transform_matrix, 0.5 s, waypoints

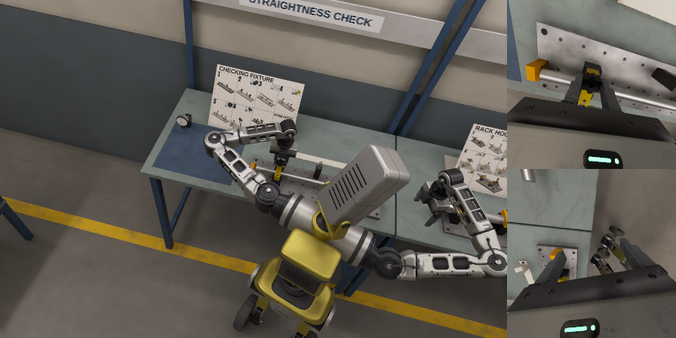R 370 -282 200, 0 0 -100, -80 -60 0, 100. L 343 305 104, 0 0 -100, 35 -94 0, 33. Base. Camera -634 -30 1348, 56 26 -79, 52 -85 8
right matrix: 0.599 -0.800 -0.003 0.370 -0.800 -0.599 0.001 -0.282 -0.003 0.002 -1.000 0.200; gripper: 0.100
left matrix: 0.937 0.348 -0.002 0.343 0.348 -0.937 0.001 0.305 -0.001 -0.001 -1.000 0.104; gripper: 0.033
base: 0.000 0.000 0.000

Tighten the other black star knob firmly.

left matrix: 0.943 0.332 -0.002 0.342 0.332 -0.943 0.001 0.304 -0.001 -0.001 -1.000 0.105; gripper: 0.052
